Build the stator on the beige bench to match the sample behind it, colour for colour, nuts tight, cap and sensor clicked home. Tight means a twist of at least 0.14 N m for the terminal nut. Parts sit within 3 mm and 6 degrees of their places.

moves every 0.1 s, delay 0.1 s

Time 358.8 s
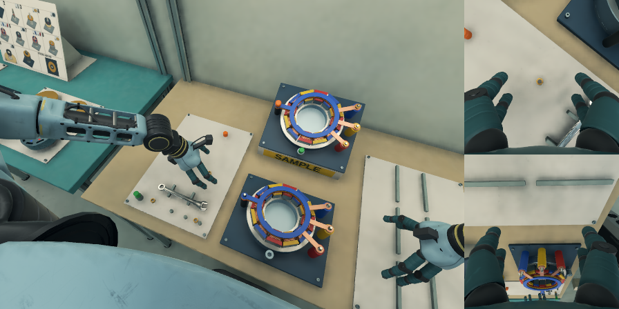C556 R598635276476597511462501408112t519434632i519566631m481566631r481434631e626553201 L482648338541590510525500403092t518553631i519445631m481447631r481555631e399555306

L499497502503515482500t500494501i500508501m500508501r500492501
L499497503502515482500t500491500i500508500m500508500r500492500
L499497504502514482500t500488500i500511500m500511500r500489500
L500497503501514482500t500489499i500510499m500509499r500490499
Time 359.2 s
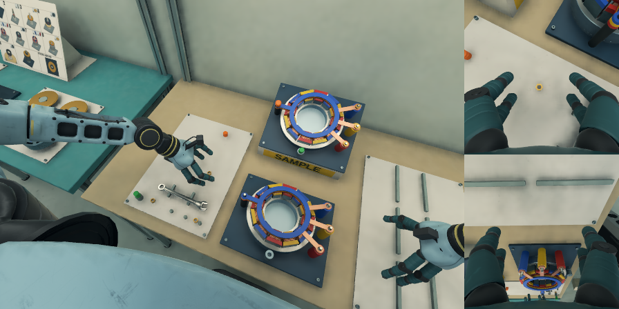C556 R598635276476597511462501408112t519434632i519566631m481566631r481434631e626553201 L482647338560580503506499400071t518542631i519456632m481456632r481544632e397557303

L501496502501514482500t500490500i500511500m500510500r500489500
L502496502500515481500t500492500i500512500m500511500r500488500
L502496502499515481500i500512500m500512500r500488500
L502496503498515481500t500495500m500512500
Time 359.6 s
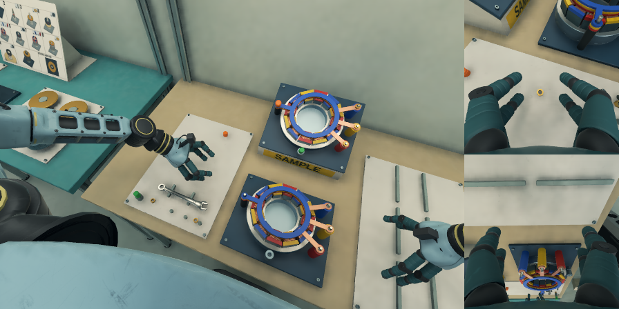C556 R598635276476597511462501408112t519434632i519566631m481566631r481434631e626553201 L483646339572569494493499400050t518532631i519466631m481465632r481534631e397559303

L502498503498515481500t500495500i500506500m500506500r500494500
L502502502497515482500t500495500i500506500m500506500r500494500e518527509
L502507501496515482500t500495500i500505500m500505500r500494500e522533509
L502510499495514483500t500495500i500505500m500505500r500495500e527538508
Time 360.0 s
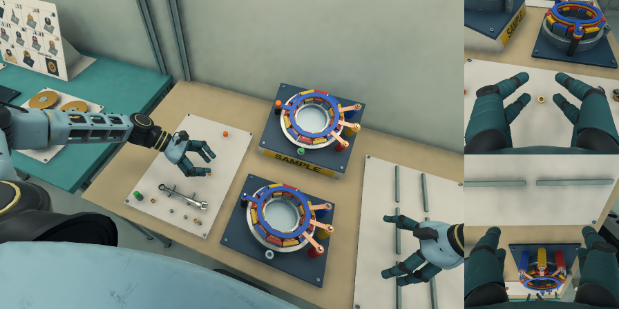C556 R598635276477597511462501408112t519434632i519566631m481566631r481434631e626553201 L484645339583551478474500403033t518525631i519476631m481476632r481524631e403568306

L502511499495512485500t500495500e527535507
L502509498496509489500t500497499i500506498m500506498r500494498e524529505
L501507498498506493500t500498500i500501500m500501500r500499500
hold
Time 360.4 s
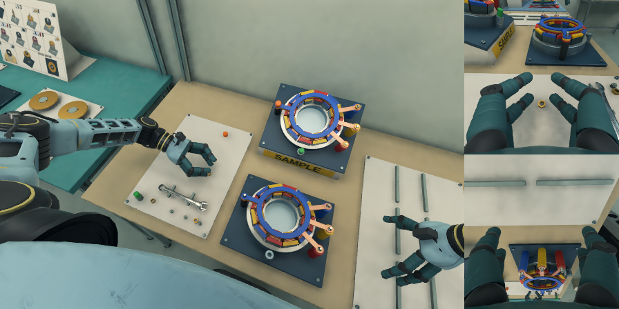C556 R598635276477597511462501408112t519434632i519566631m481566631r481434631e626553201 L485648339586538466463500407024t518520631i519480631m481481631r481520631e409576308

hold
Lm500499500
hold
hold
